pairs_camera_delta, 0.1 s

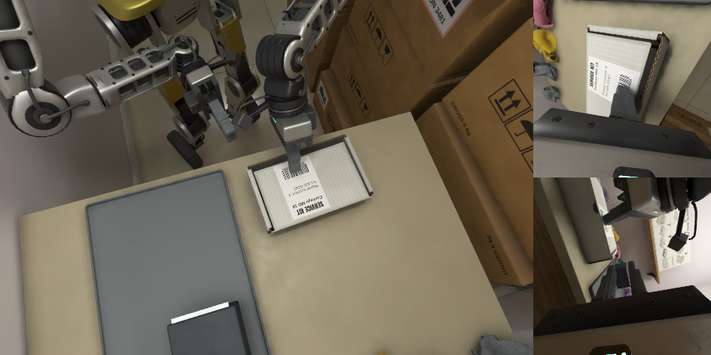R -74 -90 597, 50 84 -24, 0 -27 -96, 22. L 54 -25 592, 16 75 64, -23 -60 77, 0. Base. Camera 642, 1 -27 -96

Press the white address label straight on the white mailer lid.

R: position x=+0 y=+0 z=+0 | L: position x=-1 y=+1 z=+2 rotation rx=+0.1 ry=-0.1 rz=+0.1 | base forward=+0 left=+0 turn_left=+0.0
